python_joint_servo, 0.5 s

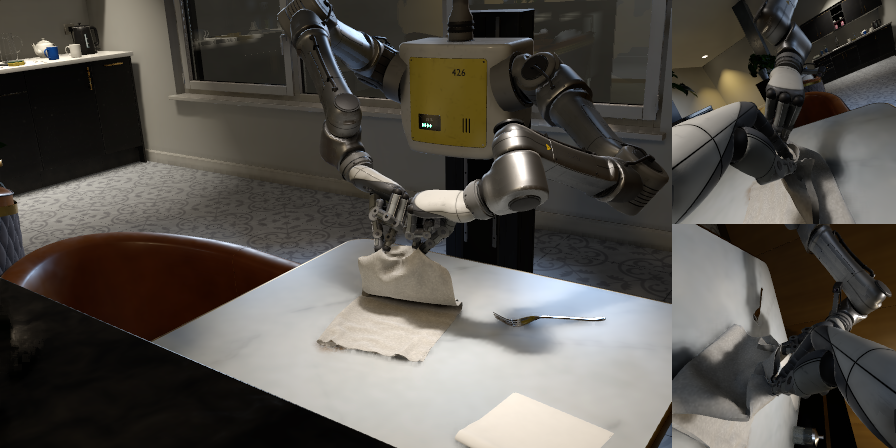R joints 117 18 -121 75 -135 -10 -143, 678 192 136, 57 24 -78, -24 96 12, 0, tips 17 42 136, 18 56 136, 7 49 68, -11 47 60. L joints 42 53 -18 89 113 -76 -40, 656 252 139, -8 -44 -90, -30 87 -40, 0, tips 17 -39 135, 19 -54 135, 7 -48 68, -11 -46 60. Torso joints 603. Camera 1631 878 588, -72 -61 -33, -62 78 -6
right.servo_j([2.039, 0.306, -2.112, 1.312, -2.348, -0.166, -2.504])
right.gripper.move(0.000)
right.move_thumb(0.017, 0.042, 0.136)
right.move_index(0.018, 0.056, 0.136)
right.move_middle(0.007, 0.049, 0.068)
right.move_ring(-0.011, 0.047, 0.060)
left.servo_j([0.741, 0.922, -0.315, 1.546, 1.980, -1.331, -0.704])
left.gripper.move(0.000)
left.move_thumb(0.017, -0.039, 0.135)
left.move_index(0.019, -0.054, 0.135)
left.move_middle(0.007, -0.048, 0.068)
left.move_ring(-0.011, -0.046, 0.060)
torso.move(0.603)

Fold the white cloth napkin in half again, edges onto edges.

right.servo_j([1.928, 0.180, -2.178, 1.052, -2.413, -0.274, -2.439])
right.move_thumb(0.022, 0.082, 0.118)
right.move_index(0.024, 0.022, 0.118)
left.servo_j([0.816, 0.814, -0.353, 1.270, 1.928, -1.386, -0.879])
left.move_thumb(0.021, -0.072, 0.120)
left.move_index(0.024, -0.022, 0.117)
left.move_middle(0.007, -0.049, 0.068)
